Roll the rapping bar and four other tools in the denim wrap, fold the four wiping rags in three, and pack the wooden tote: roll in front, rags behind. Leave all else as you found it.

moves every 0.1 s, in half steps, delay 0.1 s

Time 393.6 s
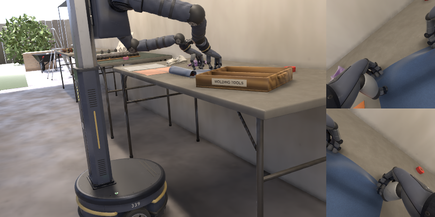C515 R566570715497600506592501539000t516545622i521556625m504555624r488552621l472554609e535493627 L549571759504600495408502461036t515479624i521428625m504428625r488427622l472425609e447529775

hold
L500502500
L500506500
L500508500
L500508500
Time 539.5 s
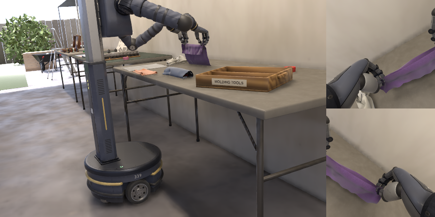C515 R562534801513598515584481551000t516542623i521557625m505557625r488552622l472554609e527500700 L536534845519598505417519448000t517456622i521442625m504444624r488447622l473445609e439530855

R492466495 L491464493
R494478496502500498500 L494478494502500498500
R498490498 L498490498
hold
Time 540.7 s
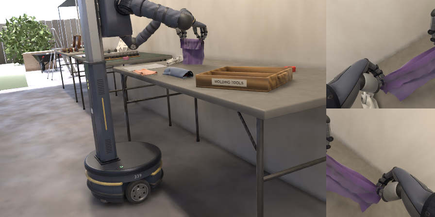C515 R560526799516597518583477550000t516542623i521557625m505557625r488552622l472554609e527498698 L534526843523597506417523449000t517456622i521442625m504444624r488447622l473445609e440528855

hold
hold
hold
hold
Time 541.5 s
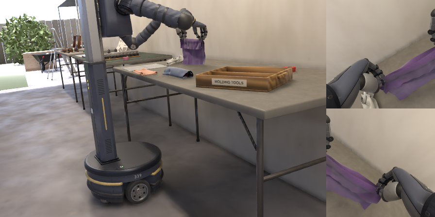C515 R560526799516597518583477550000t516542623i521557625m505557625r488552622l472554610e527498698 L534526843523597506417523449000t517456622i521442625m504444624r488447622l473445609e440528855

hold
hold
hold
hold
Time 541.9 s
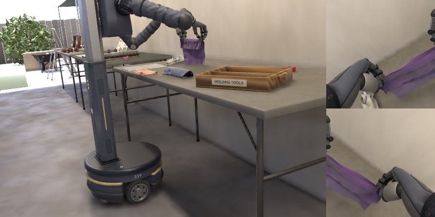C515 R560526799516597518583477550000t516542623i521557625m505557625r488552622l472554609e527498698 L534526843523597506417523449000t517456622i521442625m504444624r488447622l473445609e440528855

hold
hold
hold
R496504498 L496504498
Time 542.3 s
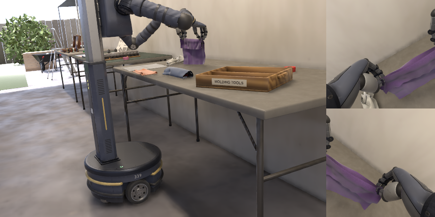C515 R560526799516597518583477550000t516542623i521557625m505557625r488552622l472554609e527498698 L534526843523597506417523449000t517456622i521442625m504444624r488447622l473445609e440528855

R490508495 L494508494
R483514491e497502486 L487516491
R477520488 L479522485
R475524486 L473526484
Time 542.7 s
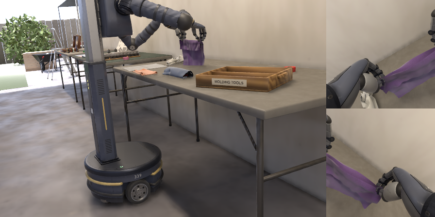C515 R558529798516597518583477550000t516542623i521557625m505557625r488552622l472554609e527498697 L532528842523597506417523449000t517456622i521442625m504444624r488447622l473445609e438530855

R471524484500498500500 L471526482
R468522480 L468524480
R466520478500500502500 L466522478498498500500
R466524478498500504500 L466524478498500502500
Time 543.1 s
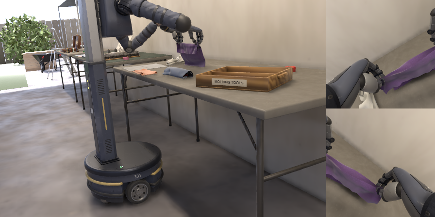C515 R552534794516597518583477551000t516542623i521557625m505557625r488552622l472554609e525501692 L525534838523597506417523449000t517456622i521442625m504444624r488447622l473445609e432534854

R468526478 L468526478498500504500
R468530480496500504500 L470530480496500504500
R469532482496500506500 L470532480496500506500
R471534482496500506500 L470534480496500506500e472510498
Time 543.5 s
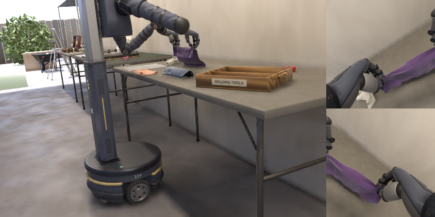C515 R545539790513598516584480551000t516542623i521557625m505557625r488552622l472554609e522503688 L518540833521598504417520448000t517456622i521442625m504444624r488447622l473445609e426537852

R469536482 L470536480496500504500
R469534482496500504500e491506487 L469536482498500504500
R469532482496500506500e491504487 L469534482498500506500
R469532482496500506500t500512496e489508487 L471534482496500506500
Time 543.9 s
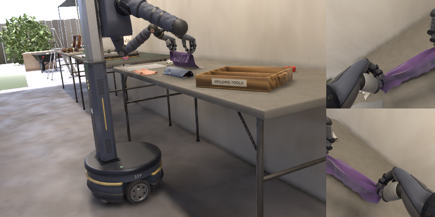C515 R538547786510599514584484552000t516542623i521557625m505557625r488552622l472554609e519505685 L512547829517599503416516448000t517456622i521442625m504444624r488447622l473445609e420539851

R469536482496500504500e489510487 L473534482496500504500
R471534482498500504500r500499500l500499500 L473534482496500504500
R473530484498500504500i499490497 L473530484496500504500
R479522487498500504500 L479524487498500504500
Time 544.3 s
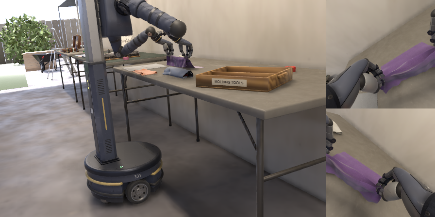C515 R532554782506599512585488552000t516543623i521558625m505557626r488552622l472554610e517507682 L506554825513599500416511448000t517456622i521442625m504444624r488447622l473445609e414541849

R487516493 L487514493
R496508498t501513495i499489496m500494498r500499500 L494508496
Rl500499500
R500500500 L500500500
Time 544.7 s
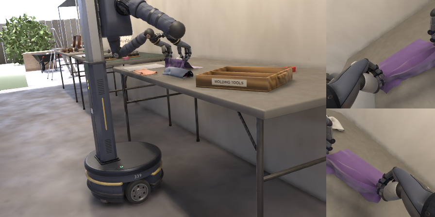C515 R529557781505599512585490552000t516542623i521557626m504557626r488551622l472553609e515508681 L503557824512599500415510448000t517456622i521442625m504444624r488447622l473445609e411542848

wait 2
R502500502498500500500 L502500502
R506498504498500502500 L506498506498500502500
R513498507496500504500 L515496511496500504500
R521496511496500506500 L521496515496500506500
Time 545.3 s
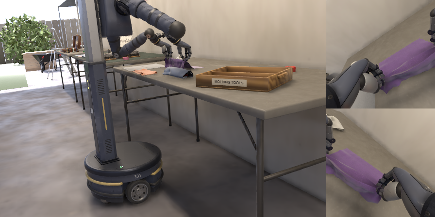C515 R530557781504599511585491552000t516542623i520557626m504557626r488551622l472552609e516508682 L504557824512599499415509448000t517456622i521442625m504444624r488447622l473445609e411542848

R525496514495500508500 L525498516495500508500
R527496514495500510500 L530498520495500510500
R529500516493500511500 L532500520493500511500
R529506516493500511500 L531504518493500511500
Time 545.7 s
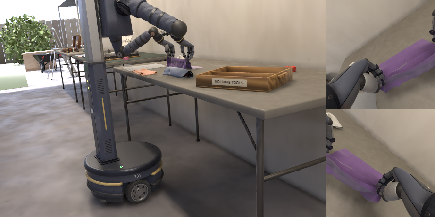C515 R534556783498600507585498552000t516542623i520557626m504557626r488551622l472552609e519507686 L509557828505600496415502447000t517456622i521442625m504444624r488447622l473445609e417541849

R529512516493500511500 L529510518493500511500
R529516516495500510500 L531514518493500511500
R529520516495500510500 L531516518493500511500
R529518516493500511500 L531516518495500510500
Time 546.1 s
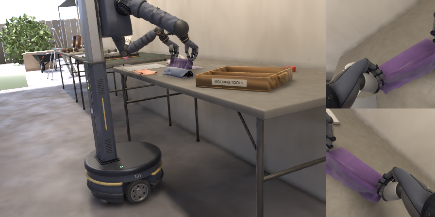C515 R540559787490600502585507552000t516542623i520557626m504557626r488551622l472552609e521507691 L515559831497599490415492448000t517456622i521442625m504444624r488447622l473445609e425539849

R529516516493500511500 L529518518495500510500
R525518516495500510500 L527520516495500508500e529486506
R525520516495500508500 L525520514495500508500
R523518516495500508500e508496531 L525520514495500508500
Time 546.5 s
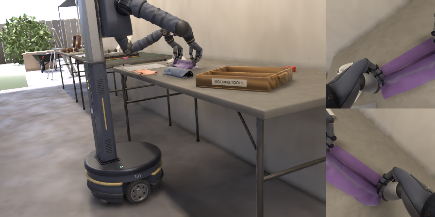C515 R546563790482598497584517552000t516542623i520557626m504557626r488551622l472552609e523507698 L521563835490598486416484448000t517456622i521442625m504444624r488447622l473445609e431536849

R521518515495500508500e508496529 L525520514495500508500e526484504
R521518511496500506500e506498526 L523518512494500506500e525480516
R517516509496500504500 L519514513496500506500e519482519
R513512507498500504500 L513510509e515488509
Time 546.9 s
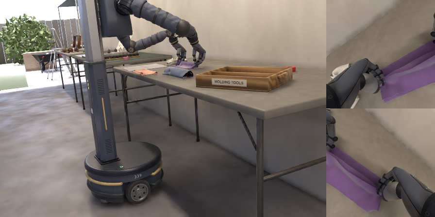C515 R551567793476597493583524551000t516542623i520557626m504557626r488551622l472552609e525506704 L526567837483597482417476449000t517456622i521442625m504444624r488447622l473445609e437533851

R506506506498500502500 L506506504498500502500
hold
hold
hold
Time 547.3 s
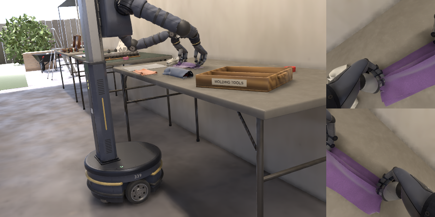C515 R552568794474596492582526551000t516542623i520557626m504557626r488551622l472552609e525506707 L528568839481596480418473450000t517456622i521442625m504444624r488447622l473445609e439531852

R502500500 L500500502
R506500500 L502500504
R510498503502500498500t500509496i500492497m500496498r500502500l500502500 L505500508502500498500t500495498i500506498m500501500r500498500l500498500
R512496505t499499500i500498499m500500499r500506500l500505500 L507498508t499505501i500499500m500496501r500493500l500494500
R510498505502500498500t499490501i500505500m500506500r500507499l500510500 L509498507502500498500t498512502i500495500m500493501r500493499l500492500
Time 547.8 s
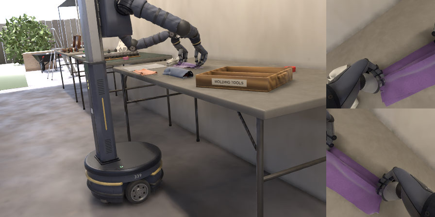C515 R554568794475596492582526551000t516542623i521557626m504557626r488551622l472553609e525506707 L529568839482596481418474449000t517456622i521442625m504444624r488447622l473445609e439531852

R510498505t499492501i500503500m500504500r500508500l501506499 L510496505502500496500t498512503r500492500l500492500
R508498505502500498500t499486501i500510500m500510500r500508500l500510500 L508496505502500496500t499514502i500491501m500492501r500491500l500490500
R510496505502500496500t500495500i500503500m500503500l500505500 L508498505502500496500t500506501i500496501m500496501r500494501l500494500
R513498507504500494500t500492500i500508500m500508500r500509500l500509500 L513500507504500496500t500507500i500493500m500493500r500492500l500493500
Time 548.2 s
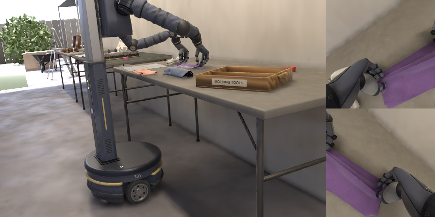C515 R556568795476597493583524551015t515532624i521561625m504562625r488560621l473562609e525506708 L531568841484597482417477449017t515469624i521437625m504437625r488437621l473435609e440531852

R515498511504500494500t500498500i500503500m500502500r500505500l500505500 L517500509506500494500t500502500i500498500m500498500r500497500l500498500
R519500511505502492500t500495500i500506500m500505500r500507500l500506500 L519500513505500492500t500505500i500496500m500496500r500496500l500496500
R521500513507502489500i500503500r500503500 L521498515505500490500
R521496513507500489500t500496500i500504500m500504500r500504500l500504500 L521492515507500487500t500504500i500496500m500496500r500496500l500496500
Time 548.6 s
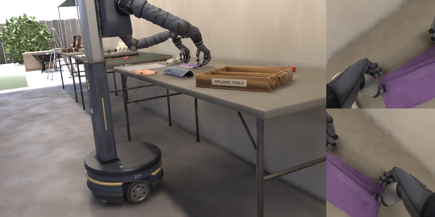C515 R559567797481598496584518551027t515526624i521568625m504568625r488568621l472570609e525507709 L534568843488598485416482448028t515475625i521431625m504432626r487431622l473429609e441530852

R519488513507498487500t500496500m500503500r500503500l500503500 L519486513509500485500
R517476509509500485500t500495500i500504500m500504500r500505500l500505500 L513474509509500485500t500505500i500495500m500495500r500495500l500495500
R510464505509500485500 L504460506509500485500t500503500i500497500m500497500r500497500l500497500
R500452498509500485500t500494500i500506500m500506500r500505500l500506500 L490450499507500485500t500506500i500494500m500494500r500494500l500494500
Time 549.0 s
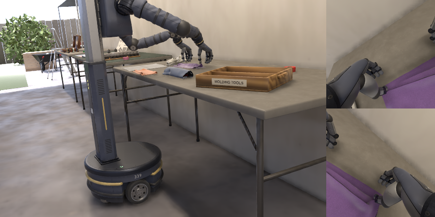C515 R564565800490599502585508552037t515521624i521573625m504573626r488573622l472575609e525507709 L538565846498600491415493448037t515479625i521427625m504427626r487426622l473425609e440530853

R487446493507500487500t500497500i500503500m500503500r500503500l500503500 L477448492507500487500t500503500i500498500m500498500r500497500l500497500
R475448488507500489500t500494500i500506500m500506500r500506500l500505500 L469450484507500491500t501506500i500494500m500494500r500494500l500494500
R471450486505500492500t500497500i500503500m500503500r500503500l500503500e502486468 L464456481506500494500t501503500i500498500m500498500r500498500l500498500
R475462486504500494500t500495500i500504500m500504500r500504500l500504500e502486474 L471468484504500496500t500505500i500496500m500496500r500496500l500496500
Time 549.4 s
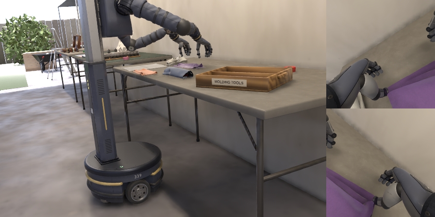C515 R562554799499600508585496552047t515516624i521578625m504578626r488579622l472581609e525505703 L535554845507600496415504448047t515484625i521422626m504422626r487421622l473419609e436531855

R483476491 L481480489502500498500t500503500
R492490497i500502500 L492490495
R498496500500500500500
hold
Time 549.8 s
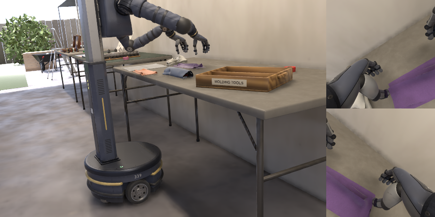C515 R558549797502600509585493552055t514511624i521582625m504582626r487582622l472585609e525503699 L530549842509600498415507448055t515488625i521418626m504418626r487417622l472415609e434532856

hold
R488500497500502500500 L488498499500502498500
R473498494500504500500m500501500r500501500l501501500 L476496496i500499500m500499500r500499500
R449494488500506500500 L457492491500504500500
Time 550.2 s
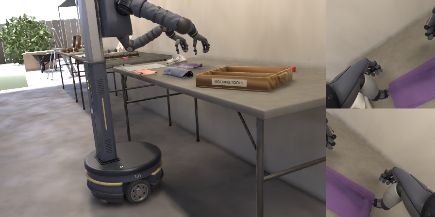C515 R558549797503600509585493552056t514511624i521582625m504582626r487582622l472585609e525503699 L530549842510600498415507448055t515489625i521418626m504418626r487417622l472415609e433532856

R431490483502506498500t501499500i500501500r500501500 L443490486500508500500t500501500l500499500e457504519
R420490478502508498500 L437490485500508498500
R424490475500508498500 L437490485500508498500
R441494482500506500500 L453492487500506500500
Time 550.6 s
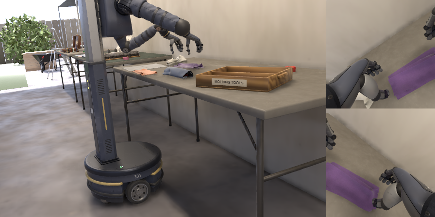C515 R545547794504599510588491548057t515511624i521583625m504583626r487583621l473586609e523506695 L519547839511599498413508452057t515489625i521417626m504417626r487417622l472414609e424533859

R463498489e498502498 L471496492500504500500
R484500495 L488500497
R496500498 L496500500
hold
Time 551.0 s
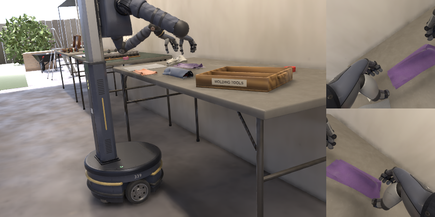C515 R536546791505599511589491545057t515510624i521583625m504583626r487583621l473586609e522507694 L512546838511599498411509455057t515489625i521417626m504417626r487417622l472414609e418534860

hold
B500500498
R500500502500502500500 B500500492
R500500500 B500500484
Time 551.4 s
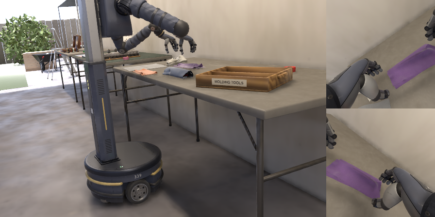C515 R536546790505599510589491545057t515510624i521583625m504583626r487583621l473586609e522507694 L512546837511599497411509455057t515489625i521417626m504417626r487417622l472414609e419534860

B500500475
B500500466
L502500496 B500500458
R500500498 B500500450
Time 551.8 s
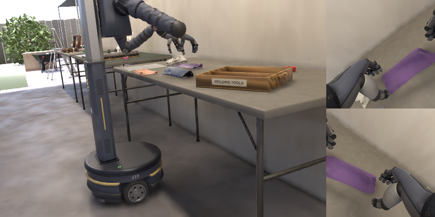C515 R538546780506599510593491537057t515510624i521583625m504583626r487583621l473586609e517507687 L518546829511599496408509463057t515489625i521417626m504417626r487417622l472414609e425534860

B500500444
R500500498 B500500438
R500498498 B500500432
B500500427
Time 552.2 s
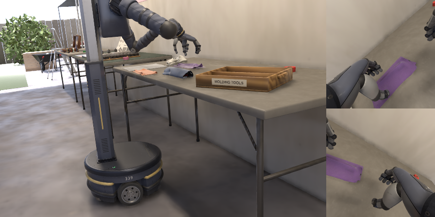C515 R540546758507599509598491520057t515510624i521583625m504583626r487583621l473586609e504507671 L529546809510599495403509479057t515489625i521417626m504417626r487417622l472414609e442534856

R500500498 L500500498500502500500 B500500423
B500500420
B500500417
B500500416
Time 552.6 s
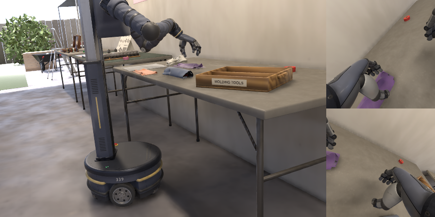C515 R536546729509599507600491497057t515510624i521583625m504583626r487583621l473586609e482507652 L538546781508599492400509503057t515489625i521417626m504417626r487417622l472414609e463534847

B500500416
B500500416
B500500417
B500500419
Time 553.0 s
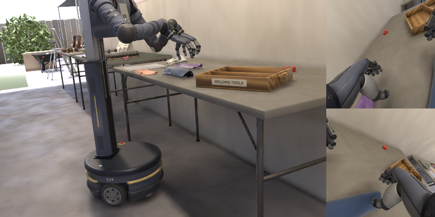C515 R525546699510599504596491473057t515510624i521583625m504583626r487583621l473586609e454507638 L539546749506599491404509527057t515489625i521417626m504417626r487417622l472414609e484534831

B500500423
B500500427
B500500432
L500498502 B500500437
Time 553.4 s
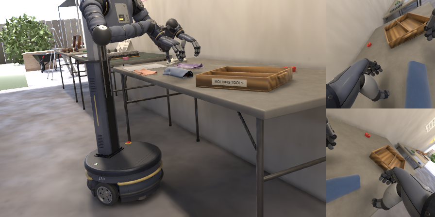C515 R509546675511599502587491452057t515510624i521583625m504583626r487583621l473586609e425507632 L534546721504599489413509548057t515489625i521417626m504417626r487417622l472414609e499534813

B500500444
B500500451
R502498502 B500500458
L500500502 B500500466
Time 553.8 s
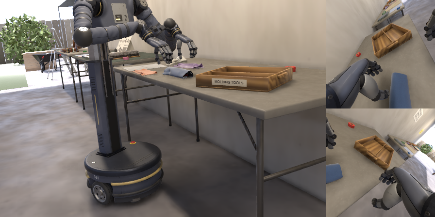C515 R494546660511599500579491439057t515510624i521583625m504583626r487583621l473586609e403507631 L527546702502599489422509561057t515489625i521417626m504417626r487417622l472414609e507534798

B500500474
B500500483
R502500502 L502500502500498500500 B500500492
B497500498
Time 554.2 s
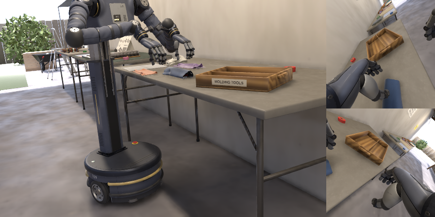C515 R488546655511599499574491433057t515510624i521583625m504583626r487583621l473586609e393507632 L522546694502599489426509567057t515489625i521417626m504417626r487417622l472414609e510534790

B489500500
B478500501
L494496504 B467500501
B458500500
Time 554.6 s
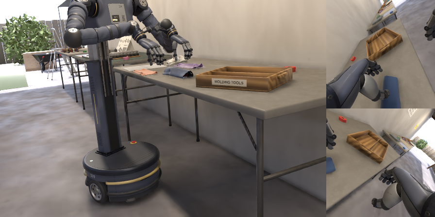C515 R484546659511599500574492433057t515510624i521583625m504583626r487583621l473586609e389507636 L519546698501599489425508566057t515489625i521417626m504417626r487417622l472414609e506534792

B450500500
B443500500
B437500500
B434500500
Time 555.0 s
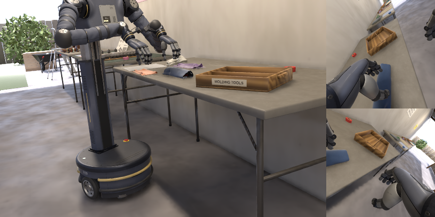C515 R467546674511599500574491433057t515510624i521583625m504583626r487583621l473586609e374507649 L502546713501599489425508566057t515489625i521417626m504417626r487417622l472414609e491534806

B431500500
B430500500
B432500500
B435500500
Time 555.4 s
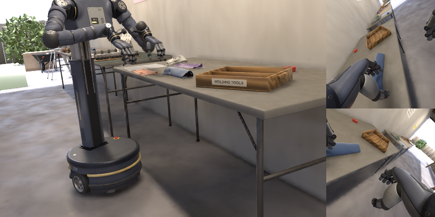C515 R445546693511599499574491433057t515510624i521583625m504583626r487583621l473586609e352507668 L479546733502599489425509566057t515489625i521417626m504417626r487417622l472414609e469534825

B439500500
B445500500
B453500500
B461500500
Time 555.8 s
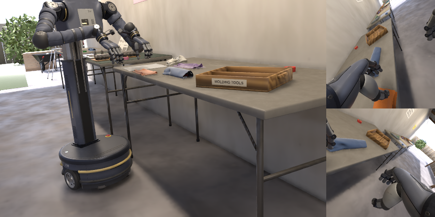C515 R426546710512599499574491433057t515510624i521583625m504583626r487583621l473586609e333507686 L460546749502599489425509566057t515489625i521417626m504417626r487417622l472414609e450534842

B471500500
B481500500
hold
B498500504
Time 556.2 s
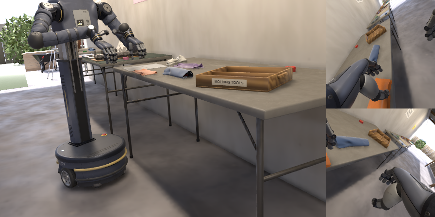C515 R417546718512599499574491433057t515510624i521583625m504583626r487583621l473586609e323507694 L452546757502599489425509566057t515489625i521417626m504417626r487417622l472414609e440534851

B501500512
B501500522
R500498504 L500498504 B500500532
B500500540
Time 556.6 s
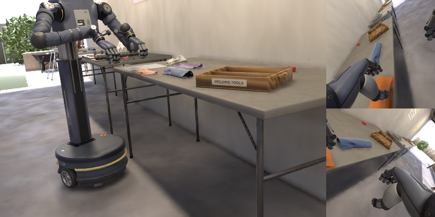C515 R422546720511599500577491437057t515510624i521583625m504583626r487583621l473586609e327507694 L455546761502599489423509563057t515489625i521417626m504417626r487417622l472414609e438534854

L500500504 B500500548
B500500555
R502500500500498500500 B500500563
R500500502 B500500569
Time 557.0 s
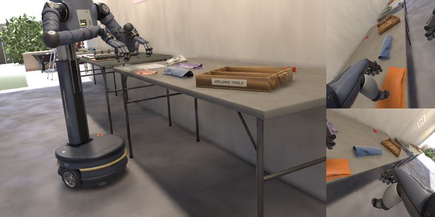C515 R436546734511599502585491449057t515510624i521583625m504583626r487583621l473586609e344507693 L463546779504599489414509551057t515489625i521417626m504417626r487417622l472414609e433534868

L500500502 B500500573
R500500502 L500500502 B500500577
B500500580
B500500583
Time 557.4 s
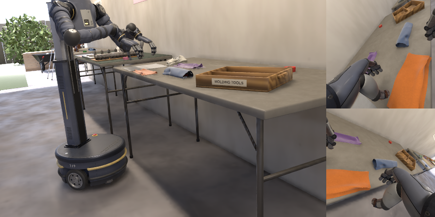C515 R453546757511599504595491470057t515510624i521583625m504583626r487583621l473586609e371507697 L469546807506599490405509531057t515489625i521417626m504417626r487417622l472414609e420534886

B500500583
B500500583
B500500582
B500500580
